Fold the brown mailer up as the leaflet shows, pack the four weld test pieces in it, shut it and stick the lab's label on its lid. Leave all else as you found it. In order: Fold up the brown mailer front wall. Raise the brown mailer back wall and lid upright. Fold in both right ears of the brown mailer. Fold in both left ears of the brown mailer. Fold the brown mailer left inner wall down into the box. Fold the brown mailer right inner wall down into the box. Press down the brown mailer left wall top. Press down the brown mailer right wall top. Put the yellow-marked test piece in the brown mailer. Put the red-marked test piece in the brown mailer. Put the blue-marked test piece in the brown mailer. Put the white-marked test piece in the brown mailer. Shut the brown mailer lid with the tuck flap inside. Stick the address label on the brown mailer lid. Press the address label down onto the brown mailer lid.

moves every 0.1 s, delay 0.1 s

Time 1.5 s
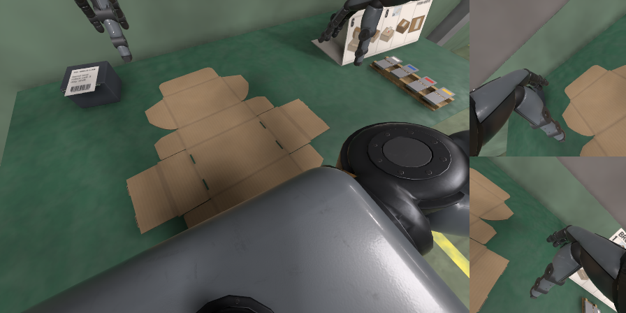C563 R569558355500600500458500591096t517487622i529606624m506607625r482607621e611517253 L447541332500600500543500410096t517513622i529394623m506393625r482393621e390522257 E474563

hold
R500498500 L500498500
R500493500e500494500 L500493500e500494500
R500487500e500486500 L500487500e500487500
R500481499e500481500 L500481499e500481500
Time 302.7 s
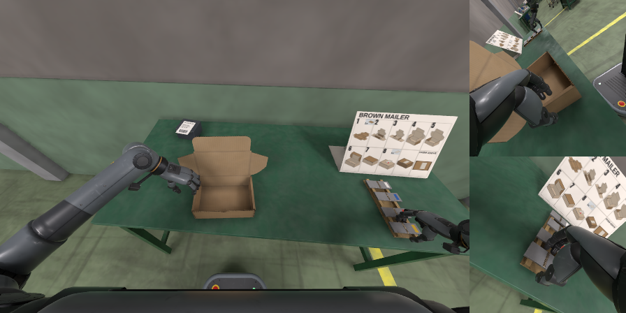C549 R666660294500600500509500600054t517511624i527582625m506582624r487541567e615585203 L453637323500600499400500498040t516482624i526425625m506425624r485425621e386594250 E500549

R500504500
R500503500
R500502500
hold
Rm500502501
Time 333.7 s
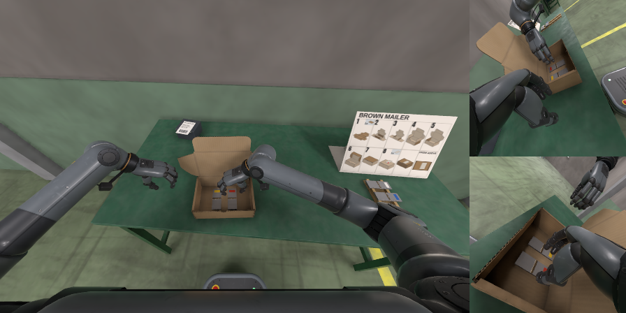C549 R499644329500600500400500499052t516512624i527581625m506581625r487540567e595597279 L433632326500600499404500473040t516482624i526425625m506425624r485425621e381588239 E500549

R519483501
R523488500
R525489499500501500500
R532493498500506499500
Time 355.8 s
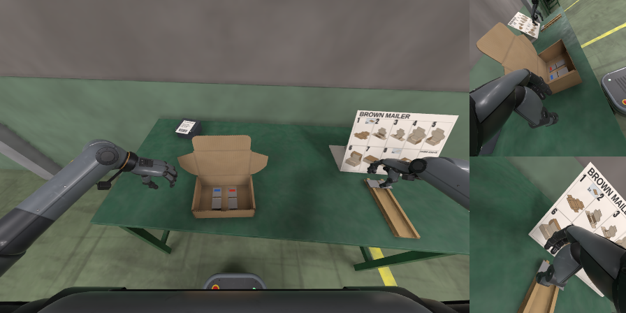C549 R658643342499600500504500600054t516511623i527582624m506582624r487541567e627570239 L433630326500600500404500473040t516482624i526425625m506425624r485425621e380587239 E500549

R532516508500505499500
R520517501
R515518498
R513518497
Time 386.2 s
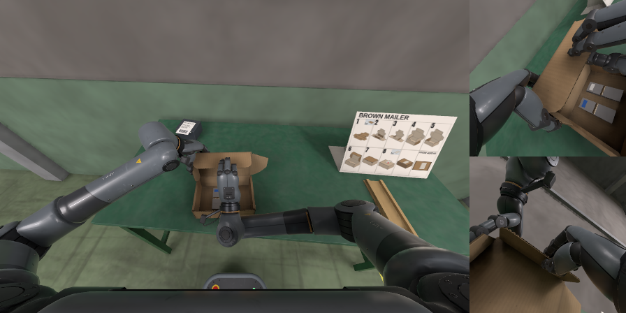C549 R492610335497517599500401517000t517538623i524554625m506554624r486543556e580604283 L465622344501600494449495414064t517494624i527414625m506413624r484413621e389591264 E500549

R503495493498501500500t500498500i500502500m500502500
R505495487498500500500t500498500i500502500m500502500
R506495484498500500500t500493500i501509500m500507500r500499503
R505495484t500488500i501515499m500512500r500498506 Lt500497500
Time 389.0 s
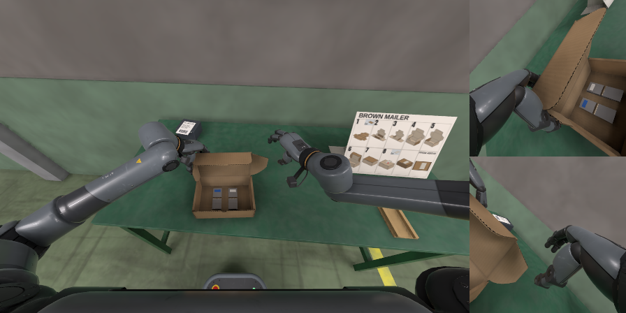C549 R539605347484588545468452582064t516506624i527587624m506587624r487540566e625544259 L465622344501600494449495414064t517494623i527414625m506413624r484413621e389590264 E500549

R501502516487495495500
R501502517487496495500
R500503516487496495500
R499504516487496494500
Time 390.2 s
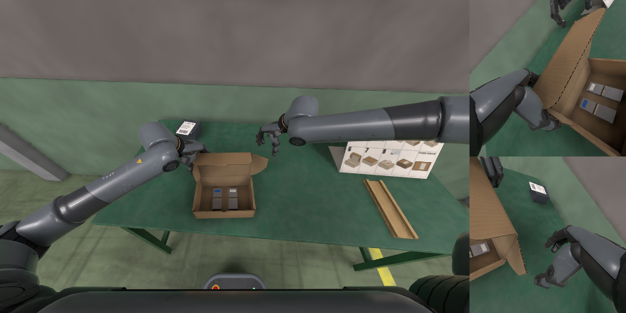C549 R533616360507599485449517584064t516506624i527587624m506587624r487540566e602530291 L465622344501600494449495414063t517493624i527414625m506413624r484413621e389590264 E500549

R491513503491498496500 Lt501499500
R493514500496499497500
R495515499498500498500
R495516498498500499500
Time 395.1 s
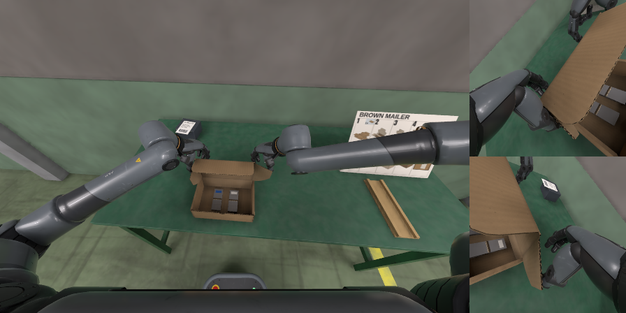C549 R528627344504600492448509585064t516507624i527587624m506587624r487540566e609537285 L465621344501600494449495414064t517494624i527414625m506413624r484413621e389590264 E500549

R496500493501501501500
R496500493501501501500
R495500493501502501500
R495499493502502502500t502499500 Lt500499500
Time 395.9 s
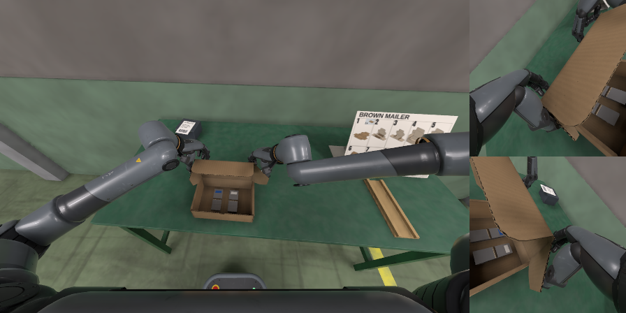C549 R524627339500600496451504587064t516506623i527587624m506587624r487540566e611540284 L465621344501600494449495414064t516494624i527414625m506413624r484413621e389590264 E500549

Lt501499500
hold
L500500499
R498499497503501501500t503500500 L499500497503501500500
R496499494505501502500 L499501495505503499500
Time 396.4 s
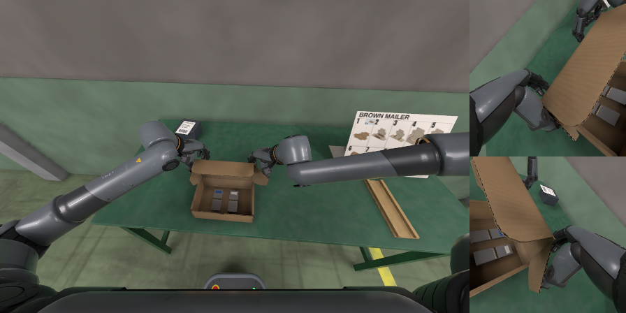C549 R524627339499600496451503587064t516506623i527587624m506587624r487540566e611540283 L465621344501600494449495414064t516493623i527414625m506413624r484413621e388590263 E500549

R495499492505502502500 L499501493506504498500
R496498493505502502500t503501500 L499501493506503498500
R496498493506502503500t503501501 L498501493506503498500t501500500
R496498493506502503500 L498501494506503498500
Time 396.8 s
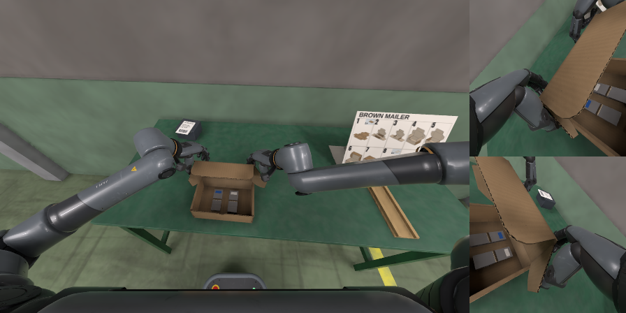C549 R523626337496600504453495588065t517506623i527587624m506587624r487540566e614544281 L465622341503600503444504417063t517493623i527414625m506413624r484413621e386590257 E500549

R494498494504501502500t502502501 L498501494504503498500
R493498495502500502500 L499501495502502497500
R492497496502500502500 L499501495502502497500
R492497496502500502500 L499501495502502497500
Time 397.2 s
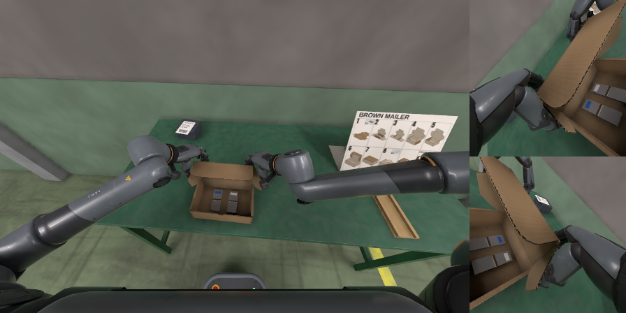C549 R520626335493599509454488588064t517506624i527587624m506587624r487540566e614547280 L464622339507599508441511420063t517493623i527414625m506413624r484413621e384590252 E500549

R492497496502500502500 L500501495502502497500
R492497496502501502500 L501501495502502496500
R493497497502501502500t501501499 L502500496
R494497498502500501500 L503500497501500498500
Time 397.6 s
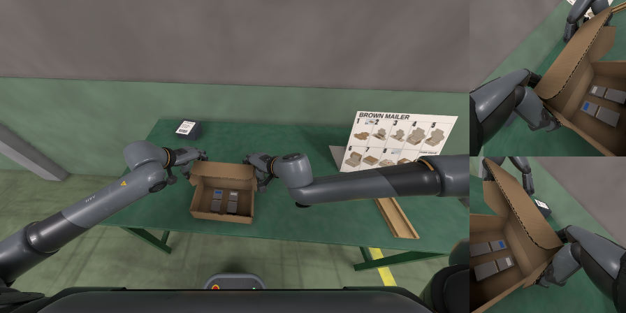C549 R517625333490599513455484588064t517507624i527587624m506587624r487540566e614549281 L465623338512599511439516422063t517493623i527414625m506413624r484413621e383590248 E500549

R494497498 L505500498
R494498498501500501500 L505501498501500499500
R494498498502500502500 L504501497502500499500
R495498499 L504501497502500498500
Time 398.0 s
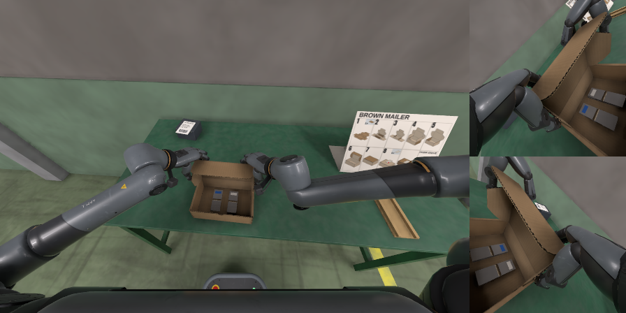C549 R515624333489598515454482587064t517506623i527587624m506587624r487540566e614550281 L467623337514598512440518422064t516494623i527414625m506413624r484413621e384591247 E500549

R496498499 L504500498t502500501
Rt502502501
Rt503503501 Lt503499501
hold
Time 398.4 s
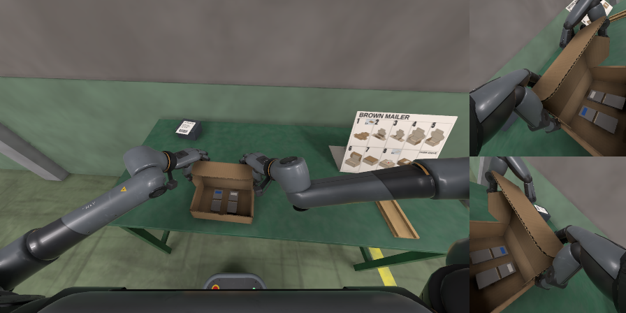C549 R514623333487598516454480587065t516505623i527587624m506587624r487540566e614551281 L467623337516598514439521423066t515496624i527414625m506413624r484413621e384591246 E500549

R498499499500501500500 Lt504497500
R498499497502501502500t504504501 L502501497501500498500
R498499495503502505500 L501501496501501495500t504496500
R499500494503502506500 L500501495502501494500
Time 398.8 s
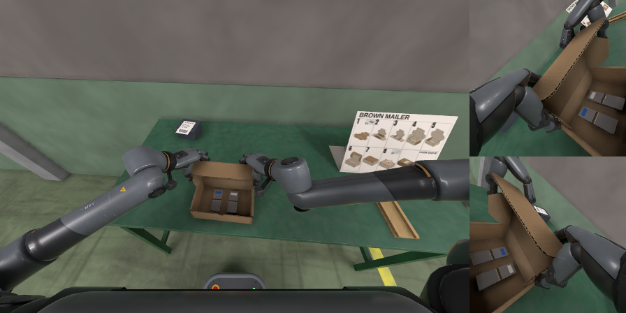C549 R514623332484597518455477586064t516506624i527587624m506587624r487540566e616553279 L467623336520597514439523424064t517494624i527414625m506413624r484413621e383591244 E500549

R500501493503502506500 L500501495502501494500
R499502492503501504500t503502500 L499501495503500496500
R499502493504501501500e501505498 L499502494504500498500
R499503493505501500500t502501500 L499503493505500499500
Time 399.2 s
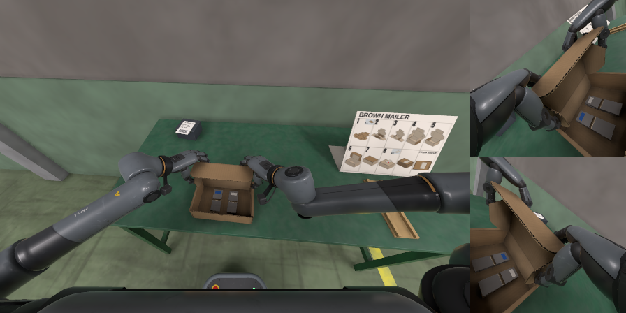C549 R514624330477595523458470586062t518508624i527587624m506587624r487540566e617556276 L467623334527595517440531426063t518492624i527413625m506413624r484413621e382591239 E500549

R498503493504500500500t501500500 L499502494505500500500
R499501495502500500500 L500501496t501500500
Li500501499
R500500500t501499499 L500500499t500500501i500502499
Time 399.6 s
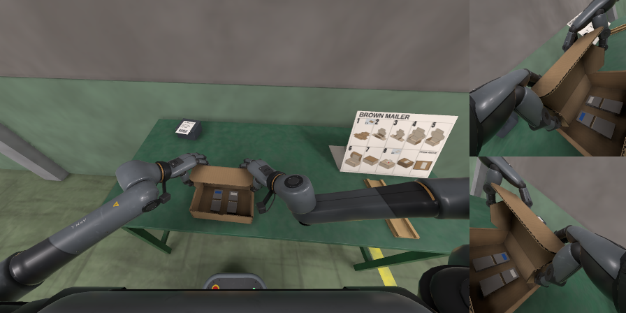C549 R513624328477593527459465584063t518508624i527588624m506587624r487540566e617557275 L467624333527594522440535428063t518493624i527412625m506413624r484413621e383592236 E500549

Rt500499499 Lt500500501
R500500499501500500500 Lt499500500
R500501497502500499500 L499502497502500499500
R500502495503500499500 L499503495504500499500i500504501m500501500r500504500
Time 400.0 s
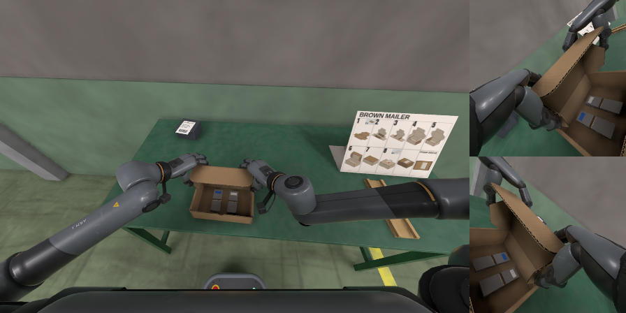C549 R513624327477593528459465584064t517506623i527588624m506587624r487540566e617558275 L467624332527594522440535428064t517494624i527412624m506413624r484413621e383592234 E500549

R499503494504500500500 L498504494504500499500t500495500i499506501m500502500r501506500
R499503494504499500500t500501501 L499504494504500499500t501495500
R500503494504499500500i500499500 L499504494504500499500t501496500m500502500r500504500
R500503494504500500500 L499504494504500499500t501499500r500503500
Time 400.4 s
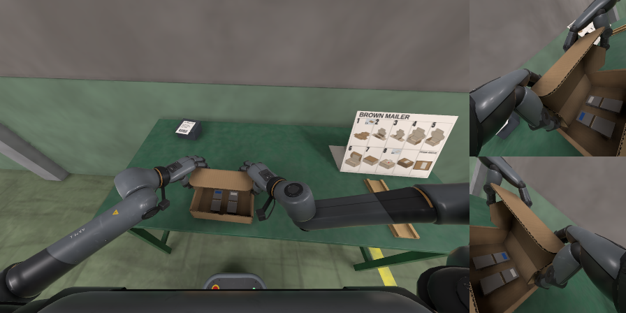C549 R513625326478592533458460581065t517506623i527588624m506587624r487540566e618561274 L467625330529591528441540430061t517492624i527413625m506415624r484419621e384594229 E500549

R499503494504500500500 L499504494503500499500t501501500i500504500
R499504495504500499500 L500504494503500500500t501502500
R499504496503500499500 L500504494503500500500m500499500
R499504495503500500500t501502500i500498501 L500505494503500500500i500503500
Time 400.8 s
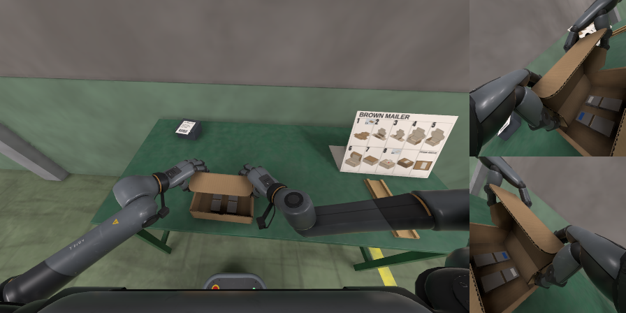C549 R513627324479590539457456579065t516506624i527587624m506587624r487540566e618564274 L467627328530590533441545432062t517493624i527414625m506416624r485421621e385595224 E500549

R499504495503500500500i500499501 L500505495504500500500t501501500
R500504495504500499500 L499505494503500500500
R500504495504500499500i500499500 L499505494503500500500
R499504495503500500500t501503500i500500499m500499500 L499505494503500500500
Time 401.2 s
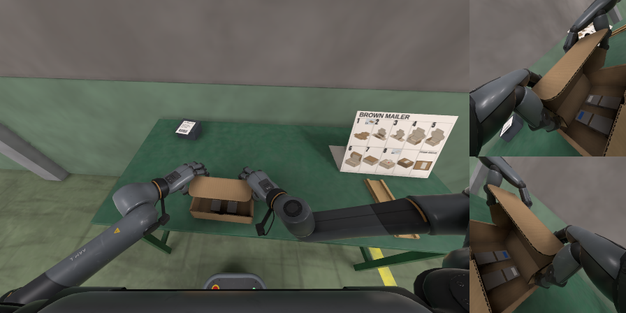C549 R513629322479588543457452576064t517506624i527587625m506587624r487540566e617567273 L466628326530588538442548435064t517494624i527413625m506415624r485421621e387596219 E500549

R499504495503500500500t501506500i500498500m500497500r500500498 L499505494503500500500
R499505495503500500500t501508500i500498500m500496500r500500497 L499505495503500500500
R499504495503500500500t500506500i500497500m500496500 L499505495504500500500
R499504495504500499500t500503500r500500497 L499506495504500499500
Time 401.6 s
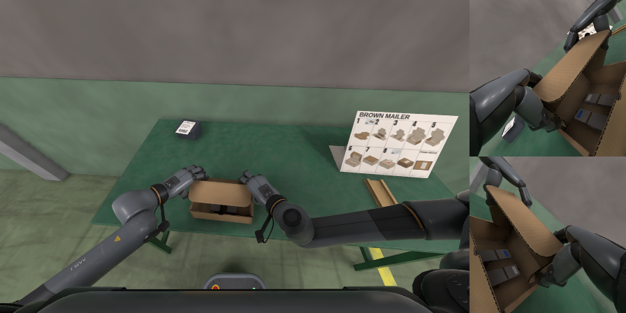C549 R513630320479585548457448574059t517510624i527587625m506584624r487540564e617570272 L466630324530585542442552437064t517495624i527413625m506415624r485421621e389597215 E500549

R499505495504500499500r500500497 L499506495503500499500
R499505496503500500500t501501500r500501498 L499506496503500500500
R499505496503500500500t501500500r500501500 L499506496503500500500i500503500
R499504495504500500500r500500502e497504501 L500505496504500500500
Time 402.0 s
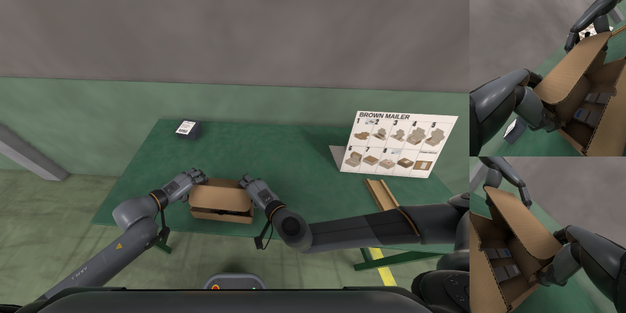C549 R513632318480583552456445571057t516510624i527586625m506582624r487541561e616573272 L466632323531583547442556440064t517495624i527413625m506415624r485421621e391597211 E500549

R499504495504500499500t501500500 L500505496504500500500
R499504496503500499500i500499500r500500502 L499505496503500500500
R499502497r500500502 L500503497
Rt501500500m500501500 L500501499
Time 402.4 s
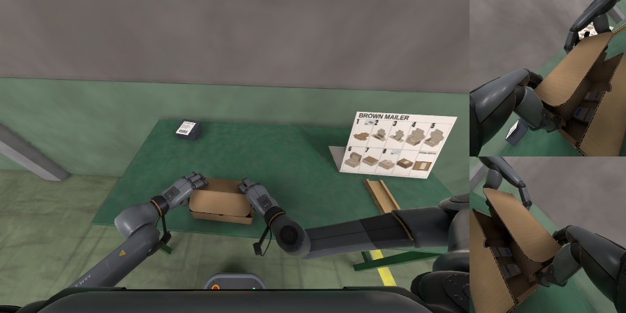C549 R512635317481580556456441568058t516510624i527586625m506582624r487541563e615575272 L466635321532580551443559443064t517495624i527413625m506415624r485421621e392598208 E500549

hold
Rr500500501
R500500500t501502500i500498500m500499500
R503498501499500500500t502506500i500496500m500497500
R506496502498500499500t502511499i499493500m500495499r500500497
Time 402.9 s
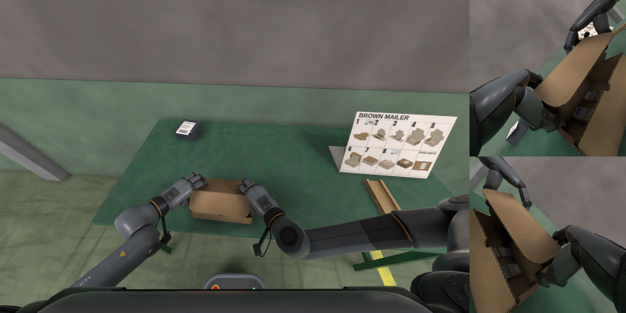C549 R512635317481580556456442568058t516509624i527586625m506582624r487541565e616575272 L466635321532580551443559443064t517495624i527413625m506415624r485421621e392598208 E500549

R508495503498500499500t502513499i499493500m500495499
R509495504497501499500t501507500i500497500m500498500
R508492508492501498500t500505500i500496500m500496500r500500497
R506488513487501496500t499494501i500501500m500503501r500500504
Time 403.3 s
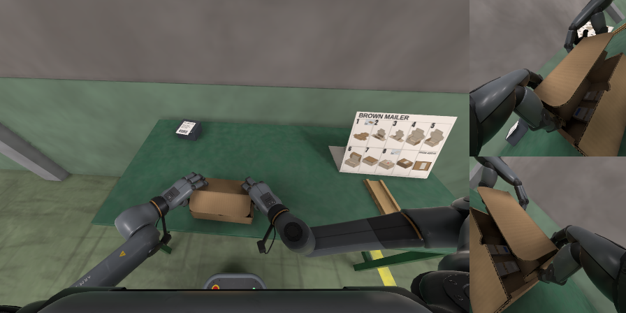C549 R516633318482584552456446571042t517519623i526579625m506578624r487541562e618569271 L466635321532580551443559443064t517495624i527413625m506415624r485421621e392598208 E500549

R505486515484501496500t499491500i500503500m500505501
R499503497503500501500e499505499 L500500500
Rr500500502
Ri500501500
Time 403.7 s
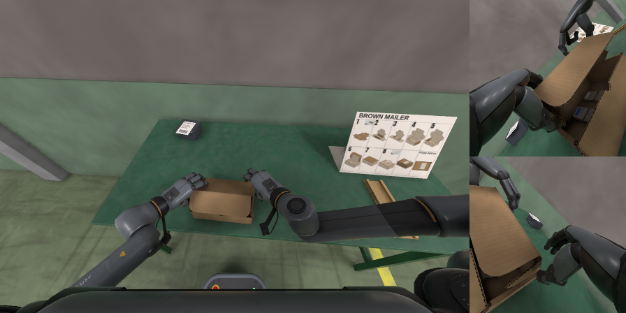C549 R517632319484587546455452575053t516512623i527581625m506582625r487541566e619568270 L466635321532580551443559443064t517495624i527413625m506415624r485421621e393598208 E500549

R500500499
hold
R500499501499500500500
R502495505495500499500
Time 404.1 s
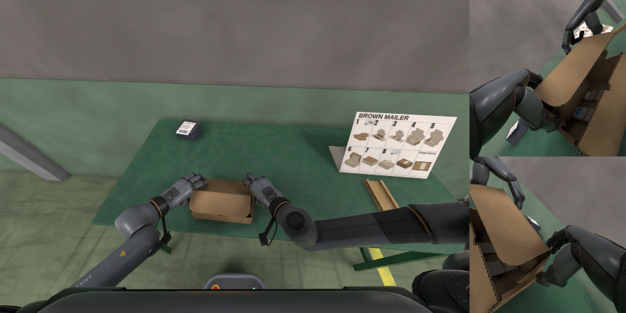C549 R517632319484587547455451575054t516511623i527582625m506582625r487540567e619568271 L466635321532580551443559443064t517495624i527413625m506415624r485421621e393598208 E500549

R504491509490501497500
R504489511488502496500
R503488511488502497500
R500488508488503497500
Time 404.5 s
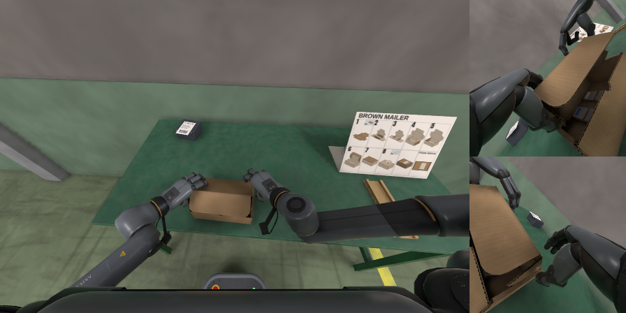C549 R518629323488593535455464582054t516511623i527582625m506582625r487540567e619560273 L466635321531580551443559443064t517495624i527413625m506415624r485421621e393598208 E500549

R496488505488505497500
R495489503490505497500
R495491501491503498500e489476518
R495492501492503498500e482455524 Le499500500
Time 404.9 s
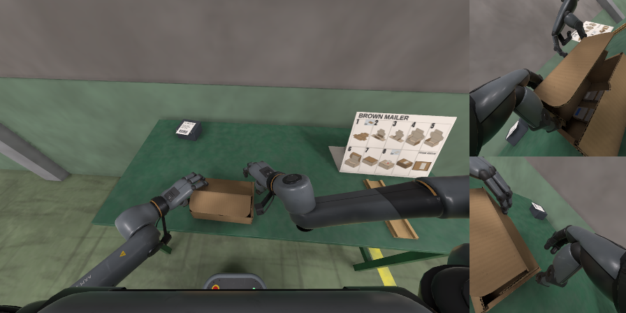C549 R517624325493598519459480589054t516511623i527582625m506582625r487540567e615553279 L466635321532580551443559443064t517495624i527413625m506415624r485421621e393598208 E500549

R496491503492504497500e475442526
R497490503491505497500e474446518
R492488501491507498500e469449517
R485492494493509498500e454446521
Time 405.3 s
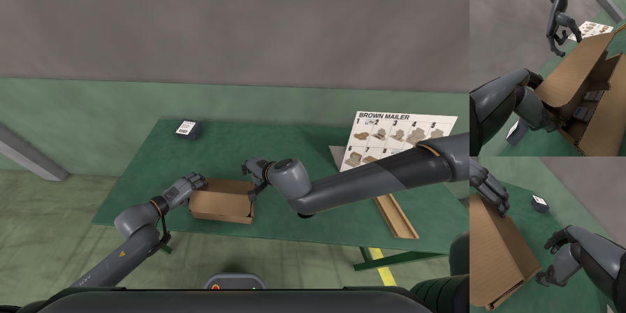C549 R515620325497600507464493593054t516511623i527582625m506582625r487540567e604529288 L466635321532580551443559443064t517495624i527414625m506415624r485421621e392598208 E500549

R482494491496511498500e444446520
R482495492497512498500e447458514
R481495491497511498500
R481496490496511499500
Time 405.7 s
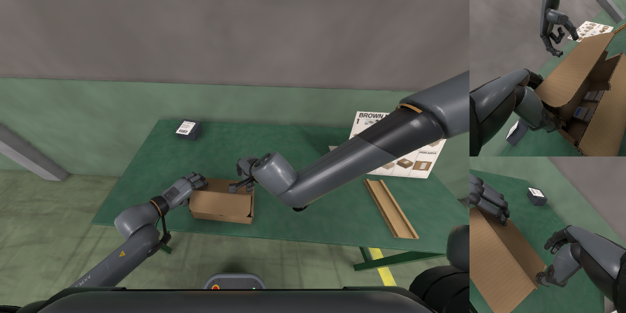C549 R508618322500600500480500598054t516511623i527582625m506582625r487540567e583513295 L466635321532580551443559443064t517495624i527414625m506415624r485421621e393598208 E500549

R481498489497512499500
R480503490499513499500
R477506490500513500500
R476508489500513500500
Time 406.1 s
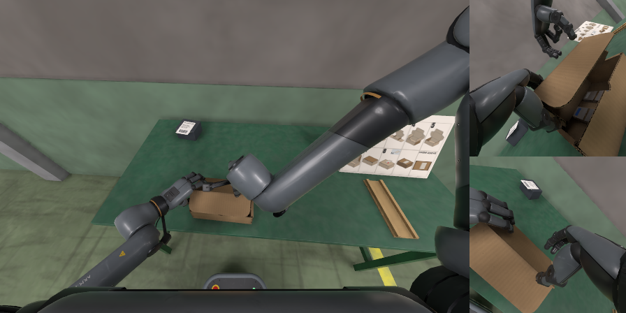C549 R499618317500600497499503600054t516511623i527582625m506582625r487540567e569513301 L465635321531580551443559443064t517495624i527414625m506415624r485421621e392598208 E500549

R481509491500511500500
R490510494
R495510498
R497509499
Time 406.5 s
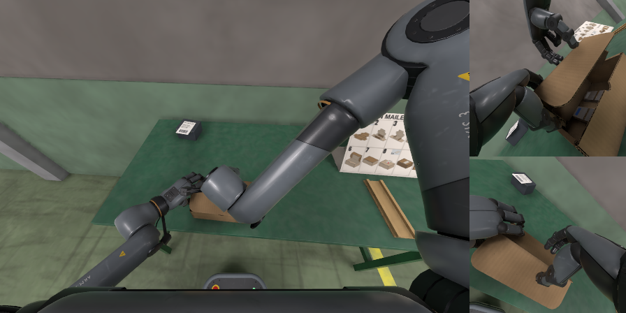C549 R493622314500600497511503599054t516511623i527582625m506582625r487540567e560518305 L466635321532580551443559443064t517495624i527414625m506415624r485421621e393598208 E500549

R497507499
hold
R500501500
hold
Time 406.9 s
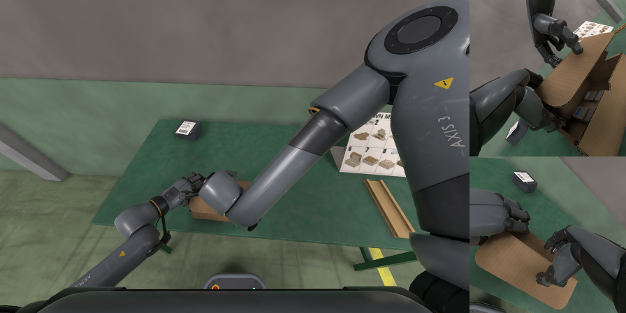C549 R491624314500600497511503599054t516511623i527582625m506582625r487540567e559519305 L466635321532580551443559443064t517495624i527414625m506415624r485421621e392598208 E500549

hold
hold
R499502498501501500500
R499505497502501500500
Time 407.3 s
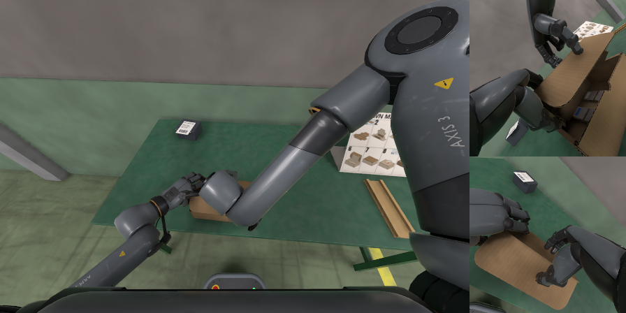C549 R491624314500600497511503599054t516511623i527582625m506582625r487540567e558520305 L466635321532580551443559443064t517495624i527414625m506415624r485421621e392598208 E500549

R499506497506501500500
R499505498510500500500
R500505497511500499500
R500506497511500499500e483513504
